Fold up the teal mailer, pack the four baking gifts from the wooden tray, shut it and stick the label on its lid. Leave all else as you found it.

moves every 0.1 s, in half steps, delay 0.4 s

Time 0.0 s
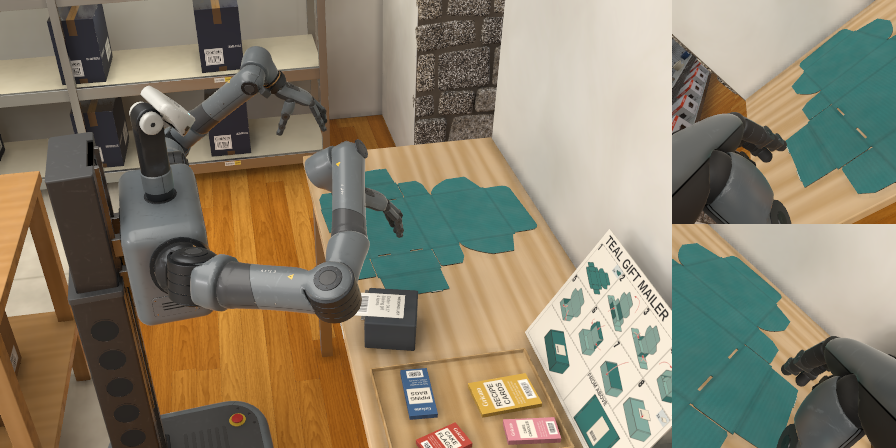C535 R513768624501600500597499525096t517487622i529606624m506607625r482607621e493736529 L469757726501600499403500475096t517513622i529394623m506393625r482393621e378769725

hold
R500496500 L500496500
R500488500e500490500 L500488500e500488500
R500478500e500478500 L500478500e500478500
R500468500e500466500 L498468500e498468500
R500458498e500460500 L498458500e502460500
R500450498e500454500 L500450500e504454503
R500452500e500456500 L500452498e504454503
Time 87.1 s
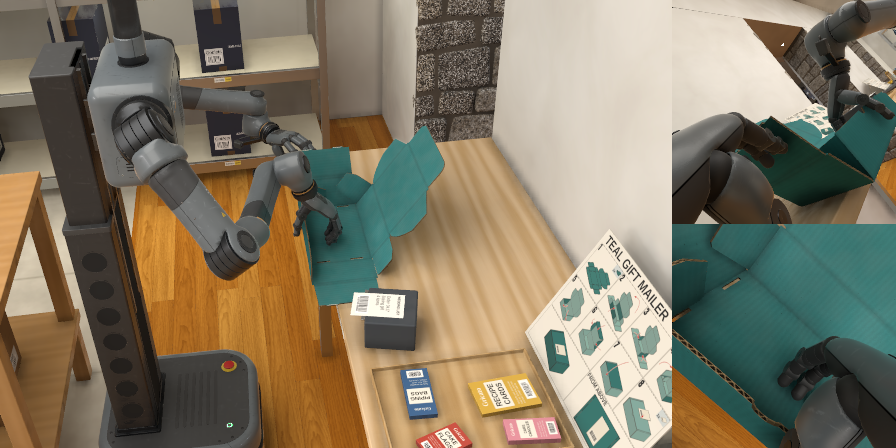C535 R478799663472596494593528523067t517504624i527588624m506586624r484583621e441746573 L465788728550567445455575549095t518510623i529398625m506399625r483398623e352742761

R491530492t500499500 L504494491500504502500
L506486481502508502500t499500500i500499500m500499500r500504500
L508480471502512502500t500498501i500503501m500503500
L510476467502514502500t500495502i499505501m500504500r500504500
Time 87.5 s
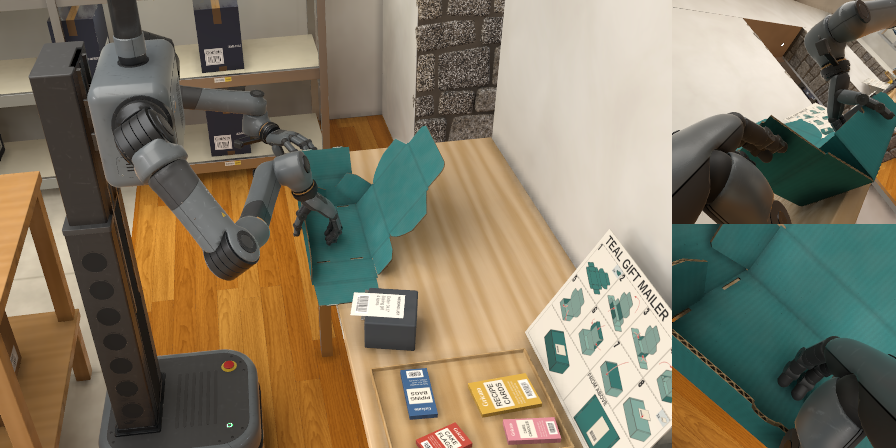C535 R478799663472596494593528523067t517504624i527588624m506586624r484583621e441746573 L465788728550567445455575549096t517513622i529395624m506393625r482393621e351742761

L513478466502516502500t500496501m500504500r500503500e524490523
L513480464502516500500t500495501i500502499m500505500r500505500e528490522
L513484462502514502500i500499499
L511488465504508503500t500497500i500497498m500505500r500505500
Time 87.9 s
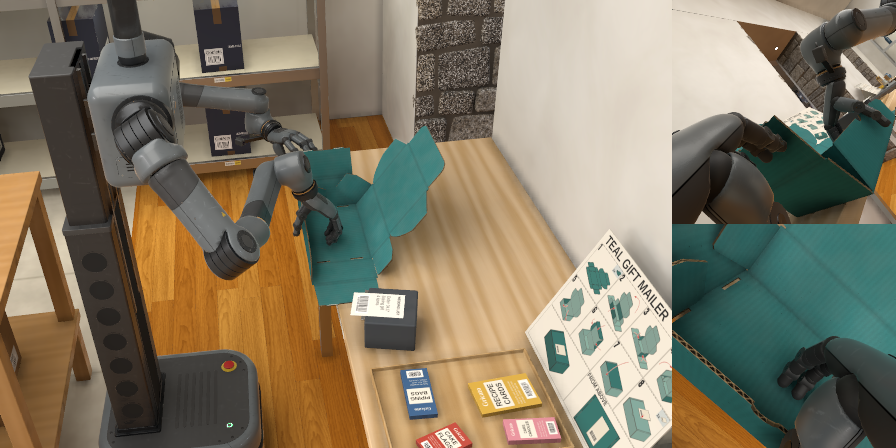C535 R478799663472596494593529523068t517502623i527588624m506587624r484583621e441746573 L465785724546568443457574552096t517512622i529396624m506394625r482397621e353741763

L506490469504500503500i500496498m500505500
L502492468502494502500t500494500i500501498m500505500r500505500
L500496469502490500500t500497500m500505500
L500498469502488500500t500496500i501490498m500505500r500505500
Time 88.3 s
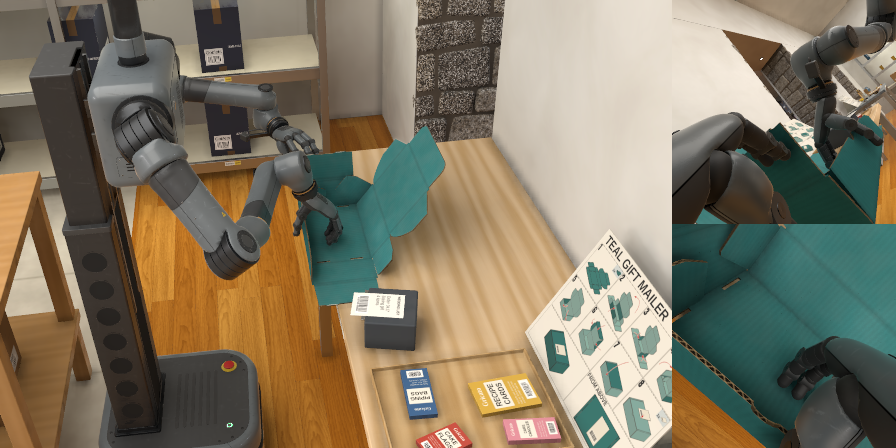C535 R478799663472596494593529523068t517502623i527588624m506587624r484583621e441746573 L467781716539569439463573558086t517506624i528407627m506400625r483402621e359739767

L500502469500488500500t500497500m500504500
L501504472497494504500m500504500r500504500
L503504476495502507500t499497500m500503500
L505506483490510512500m500503500r500502500
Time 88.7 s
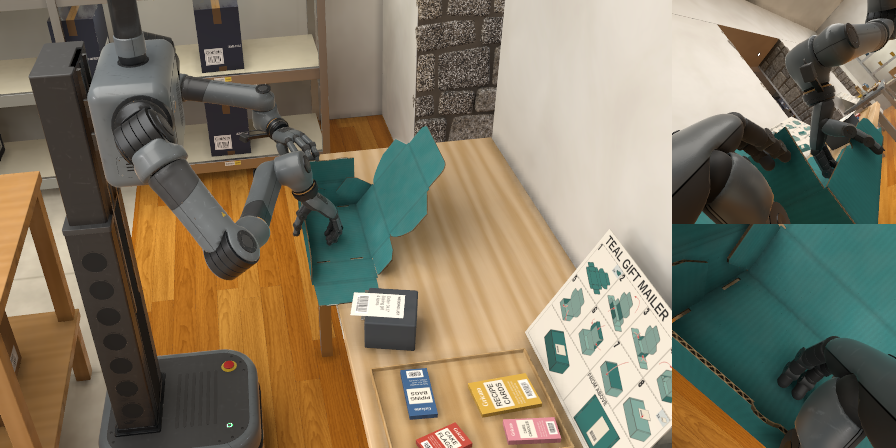C535 R478799663472596494593529523068t517502623i527588624m506587624r484583621e441746573 L467779709540570441460571558077t517501624i528409626m506407625r483407621e358738768

Rt500501500 L508508489486518520500t500497500e542506512
L510508492483524523500m500502500r500502500e555508513
L509508494481526523500t500498500e558512507
L508508491481526523500t500498500m500502500r500502500e557516501
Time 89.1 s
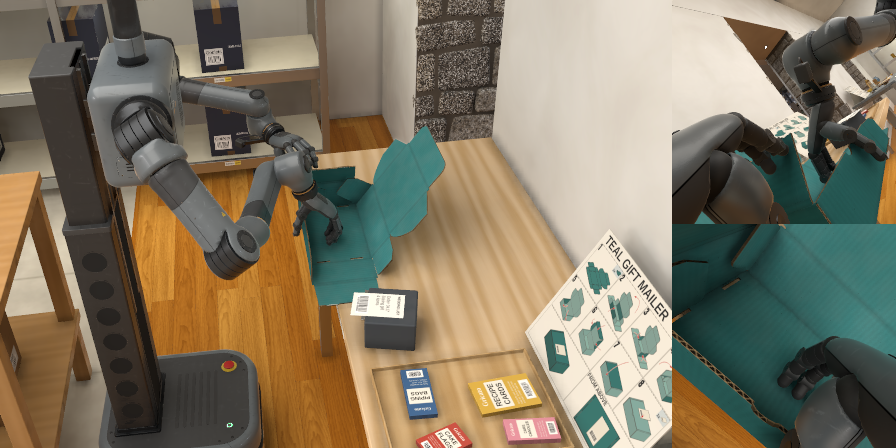C535 R478799663472596494593529523069t517502623i527588624m506587624r484583621e441746573 L467779704541570442456571555076t517498624i528400625m506412625r484412621e357738767

L508508489483526523500t500498500
L508510489486522522500t500498499m500502500r500502500
L509512487490518519500t500498499
L507512483501512515500t500497500
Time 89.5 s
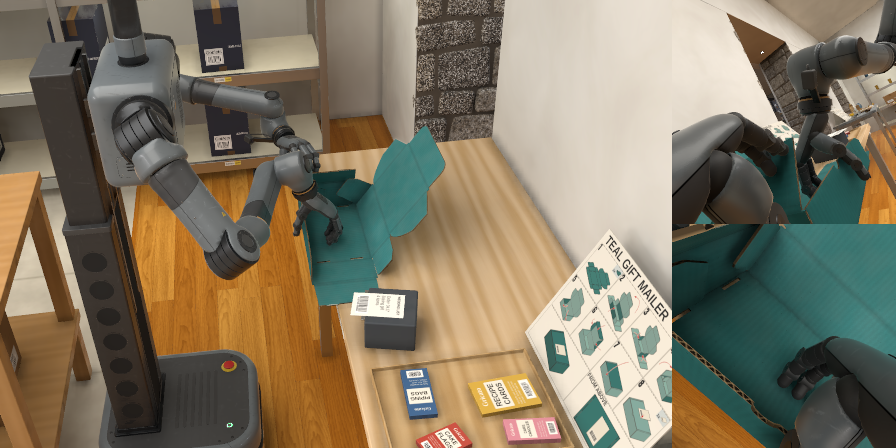C535 R478799663472596494593529523068t517502623i527588624m506587624r484583621e441746573 L467780701520567428454571553072t517495624i528400625m506414625r484414621e367740769

L508512477515502509500t500497500i500501500m500502500r500498501
L509514475523494506500t500493500i500504501m500503500
L508514477526488505500t500490500i500505501m500503500
L509514483522484502500t500491500i500503500r500501500
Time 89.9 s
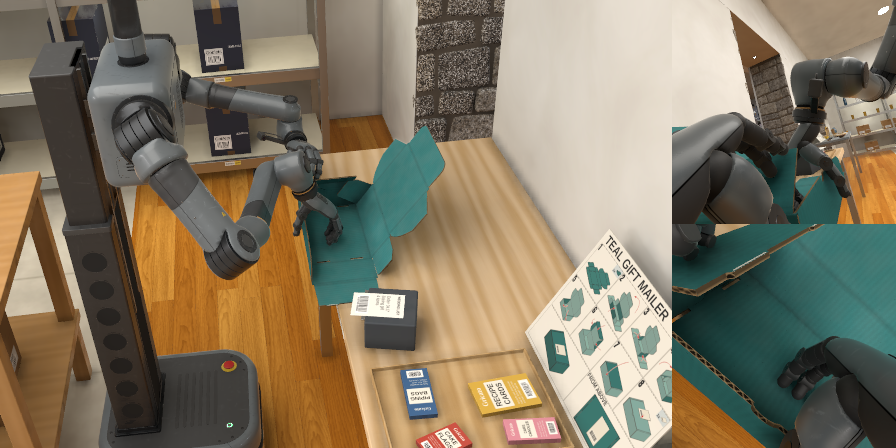C535 R478799663472596494593529523068t517502623i527588624m506587624r484583621e441746573 L467781699498560420452570553068t517492623i529399625m506416624r484416620e378743768

R489530492495498513500 L508514491512480502500i500501499
L509514498506484503500t500494499i500499498r500503500
R491530494t500503500m500500501r500505500 L510514500503490505500t500495499i500499498
Rt500504500i500498501
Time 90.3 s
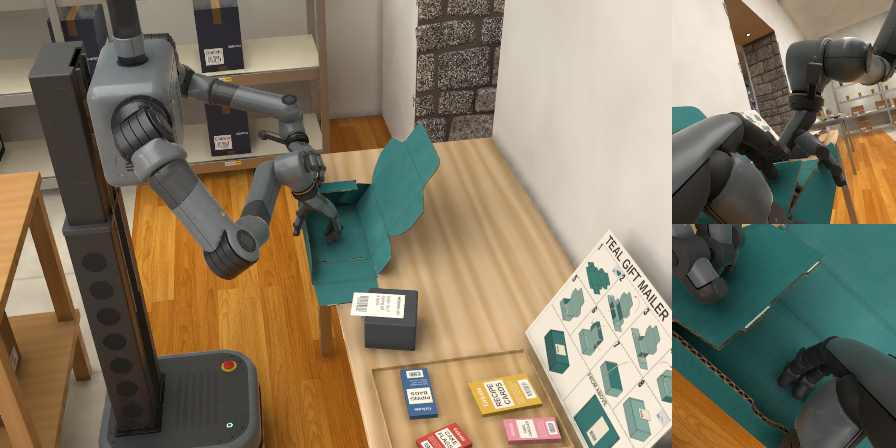C535 R478799663472596494593529523069t517502623i527588624m506587624r484583621e441746573 L468783695497569428447560560058t517487624i528406627m506419624r484414621e380740771

Ri500498501 Lt499498500i500501499
Ri500496501m500498501r501494500 Lt499501500i500500499
Lt499503501i500499500m500499501
Lt499504500i500498500
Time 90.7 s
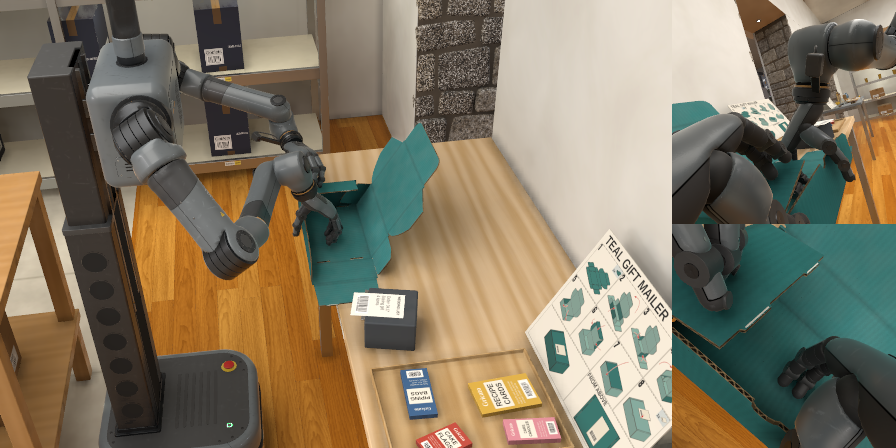C535 R478799663472596494593529523068t517503623i527589624m506588624r484584621e441746573 L468782694505572431442558557050t518481623i527410627m506419624r484414620e376737773

R487526491m500499500r500498500 Lt499505500i500498500m500498501
R483520491 Lr500503501
R479498492i500498501m500502500r499507500
R475468491t500499500r499508500 Lt500498500i500501500m500500501
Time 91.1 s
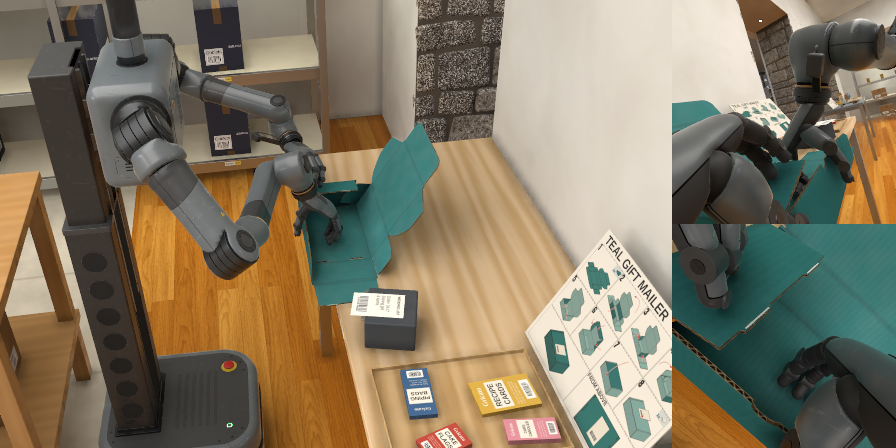C535 R478799663472596494593529523065t517506623i527588624m506587624r484582621e441746573 L468782694505572431441558556051t518482623i528410625m506419624r484414620e376737773

R485430495 L506514501t500495500i500503500m500501500
R494404499e527476499 Lt500493500i500504500m500503500
R509402504500496498500 Lt499495500i500502500
R531410510503492493500 Lt499499500i500499500m500501500
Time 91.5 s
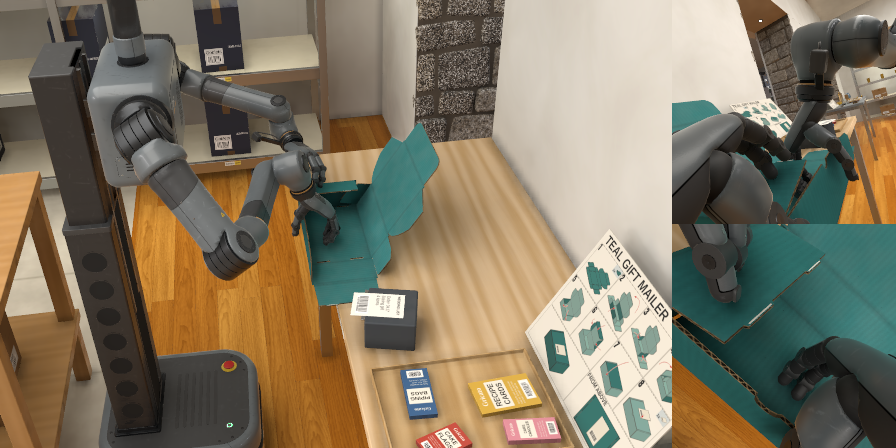C535 R475799662470595493592531523065t517507623i527589625m506586624r484582621e440746572 L469782694505572431441558556056t518486623i528408625m506418624r484413620e376737773

R550420516507488487500 Lt499502500i500498500
R564426518509486485500 Lt499503500i500497500m500501500
R570432519509484483500 Lt499504500m500500499
R571434522510484481500 Li500498500
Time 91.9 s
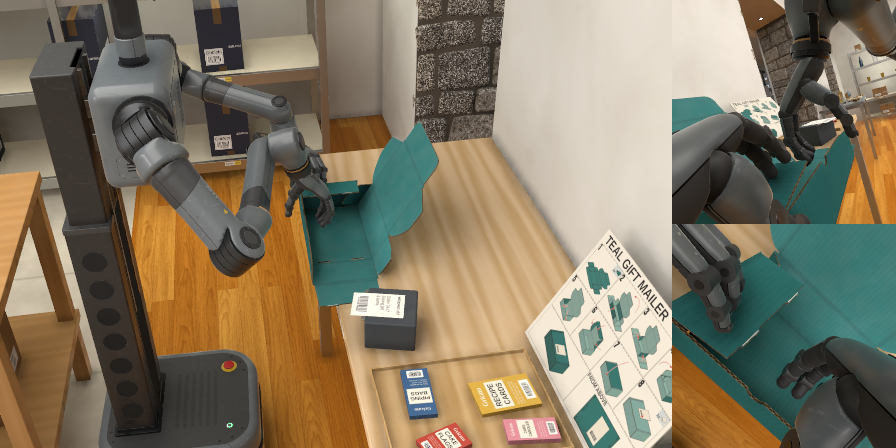C535 R474781662469595492592532524065t517506623i527587625m506588625r484588621e444742572 L469783694505572431441558556051t518482624i527411625m506418625r484412621e376738773

R571434522510486481500 Lt499501500
R571434522510486481500 Lt500497500i500502500m500501501
R571434522512486482500e525466507 Lt500493499i500504500m500502500
R573434522512486482500 Lt500493499i500504500m500502500
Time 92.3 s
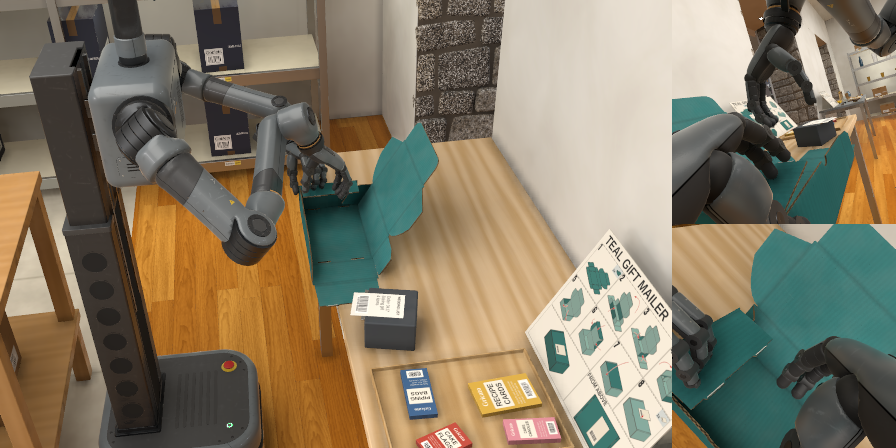C535 R487765666480598496592521535065t517506623i527587625m506588625r484588621e451736574 L469783694505572431441557557055t518484624i528409625m506418624r484412621e376737773

R575438523510486481500 Lt500496499i500502500
R578448527510484481500 Lt499500500i500499500m500501500
R583458534512484480500 Lt499502500i500497500m500500501
R588466541512486480500 Lt499503500
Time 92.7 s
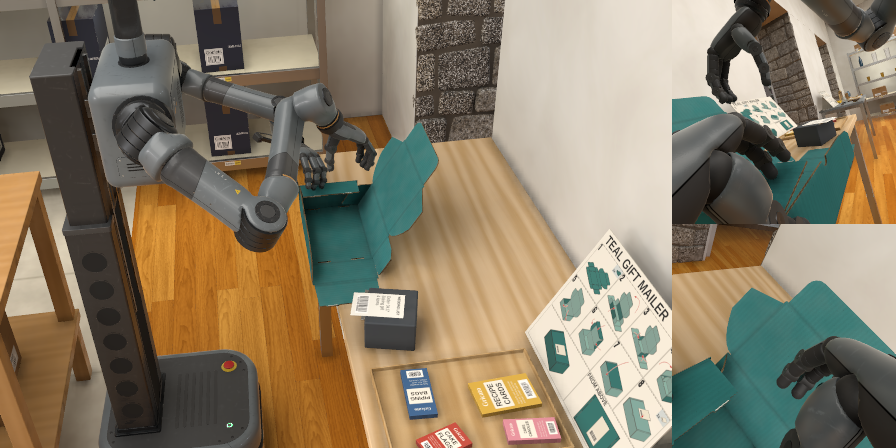C535 R502750671493600501589506546065t517506623i527587625m506588625r484588621e457729576 L469783694505572431441557557053t518484624i528410625m506418624r484412621e376737773

R590480542512486482500 Lt499504500i500498499m500499500
R591496536512486482500i500501500 Li500498499
R587518525510486481500
R582542516510488481500 Li500499500
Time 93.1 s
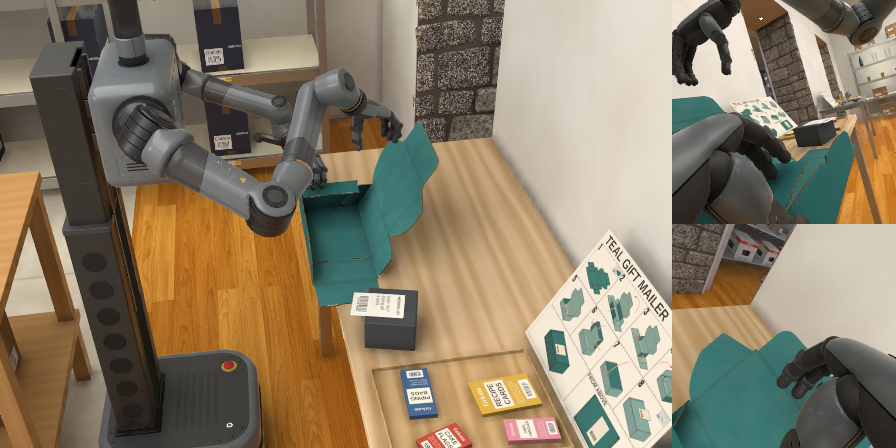C535 R519738677506599509582490556065t517506623i527587625m506588625r484588621e462724581 L469783694505572431441558556052t518483623i527410625m506418624r484412621e376737773

R562560506509492487500 Lt500499500i500501501m500501500
R528572501505496493500 Lt500497500i500502501
R498566498503498494500 Lt500495500i500503500
R478548496 Lt500494500i500503500m500501500
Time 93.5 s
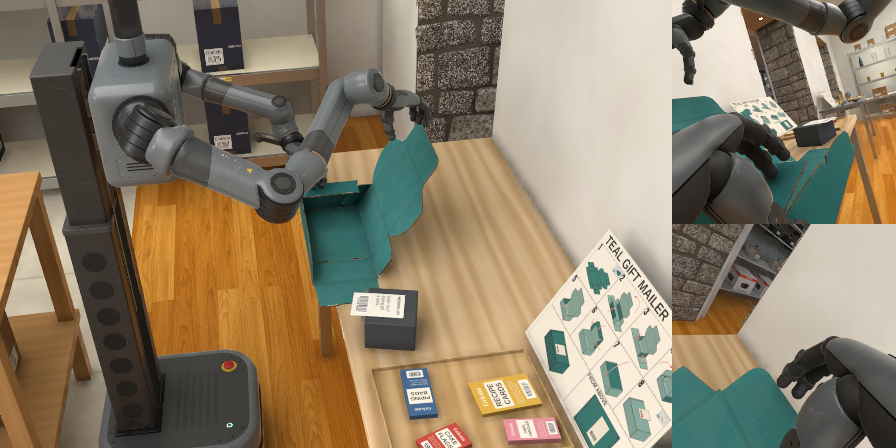C535 R538736685517597517574476563066t517506623i527588625m506588625r484588621e465721589 L469783694505572431441558557057t517486623i528408625m506418624r484412621e376737773

R463518493502500498500i500499500e483520472
R449490492502500498500 Lt499499500i500499500
R439474490500500500500 Lt499502500
R433468489497500504500i500497500 Lt499503500i500498500m500499500
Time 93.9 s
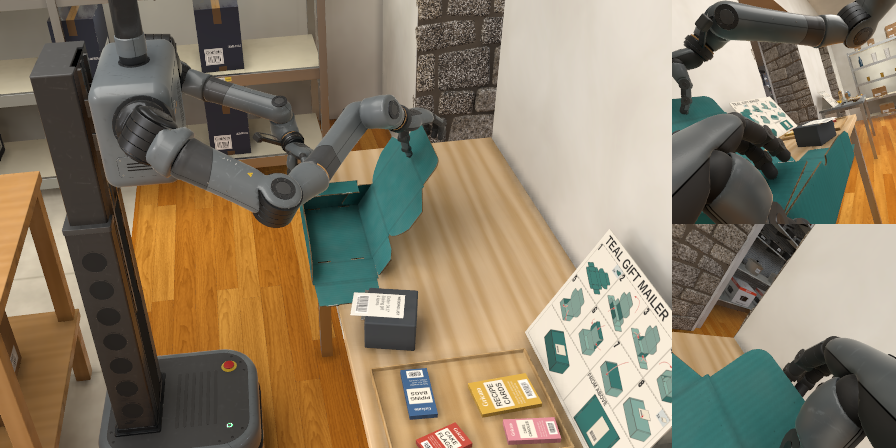C535 R546749686523595522569468565066t517506623i527589625m506588625r484588621e463727590 L469783694505572431441558557055t517485623i528409625m506418624r484412621e376737773

R431468489495500503500i500496500 Lt499503500i500498500
R429470488495500503500 Lt499503500i500498500
R427472490495498505500i500500501
R427476490495498505500i500501500 Lt500499500i500501500
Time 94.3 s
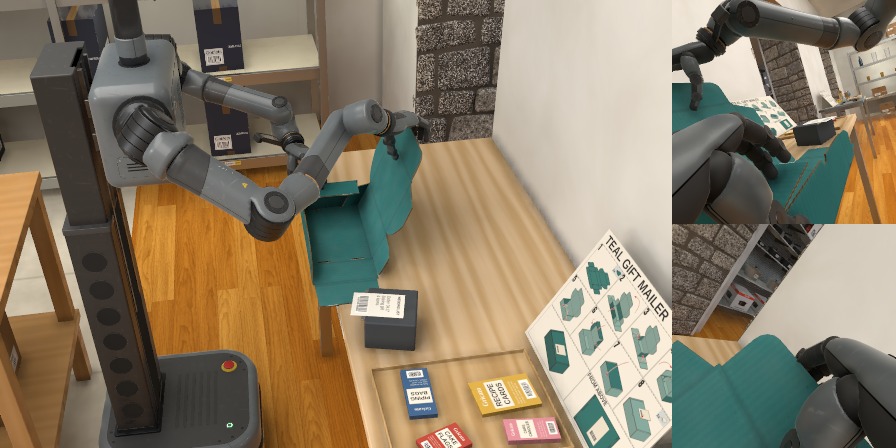C535 R536747685525594523568466565067t517505623i528590625m506588625r484588621e459730584 L469784694504573431441557557052t518483624i527410625m506419624r484412621e376738773

R427480490497500506500 Lt500495500i500503500m500501500
R425484490497500506500e490498478 Lt500493499i500504500m500502500
R430488491495500505500 Lt500495499i500502500
R447492492 Lt499499500i500499500m500500499r500501500
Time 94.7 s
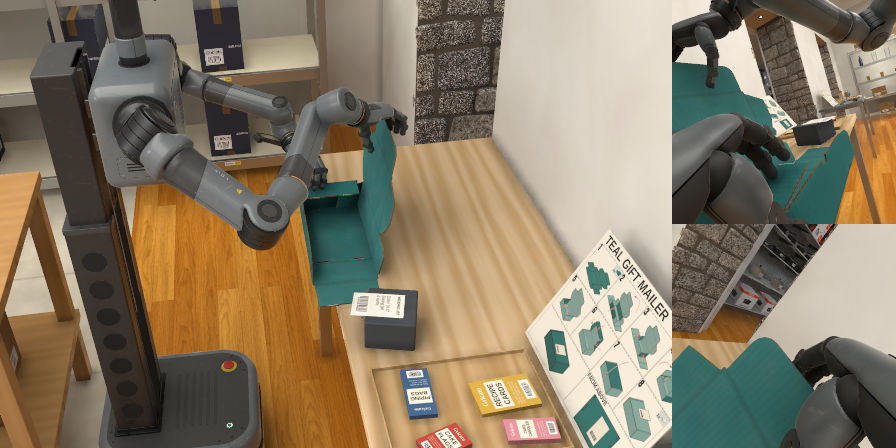C535 R520741682522595521569469566065t517505623i527587625m506588625r484588621e457731578 L469784694504573431441557557057t517486624i528408625m506418624r484413621e376738773

R467496494 Lt499502500i500498500m500499500
R486500497 Lt499503500i500497500r500501500
Lt499504500m500499501r500501500
Lm500499500
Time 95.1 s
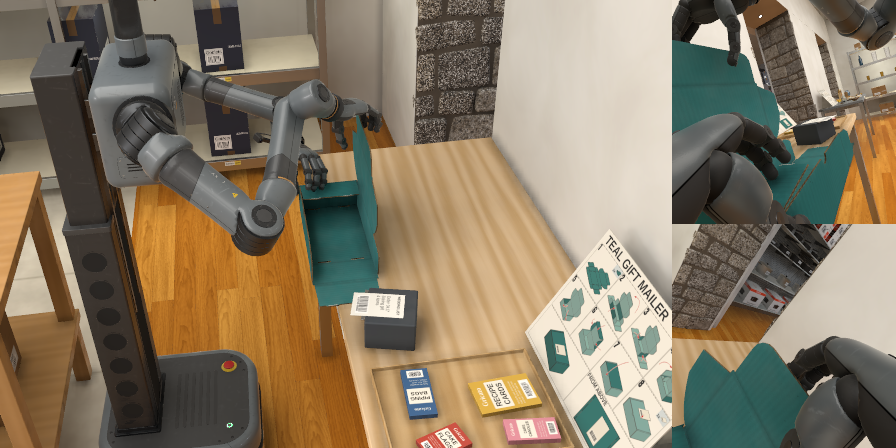C535 R505737680520596519570473566066t517505623i527588625m506588625r484588621e455731573 L469784694504573431440557557050t518482623i527411625m506419624r484413621e376738773

Li500499500
L502502500502500502500t500498500i500501500m500501500
L504504501504502509500t500494500i500503500e518484512
L506506499507502518500t500493500i500504500m500502500
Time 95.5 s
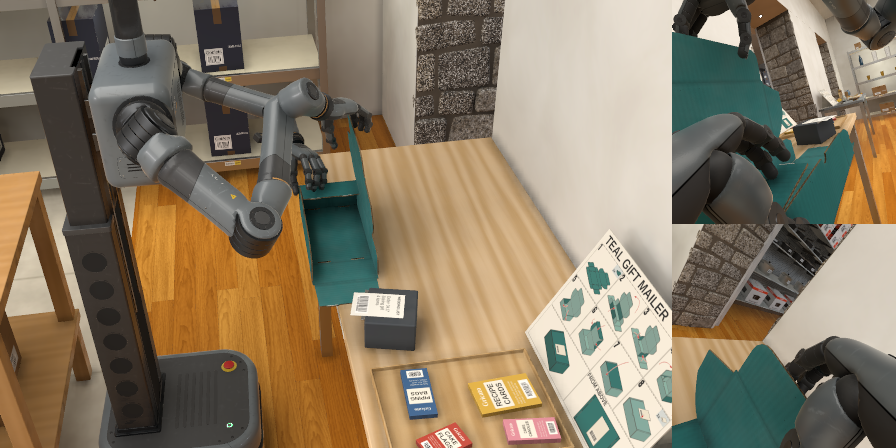C535 R500736679519597518570474566066t517505623i527588625m506588625r484588621e454731572 L469784694504573432440557557056t517486623i528408625m506418625r484412621e376737773

L508508500508504524500t500498500i500501500m500501500
R502502500 L508508500510506524500
L506508501510508522500t499502500i500498500m500499500r500501500
R508500502 L503508505511512514500t499502500i500499500
R514500503 L498506510509518504500t499504500i500502500m500498500r500503500
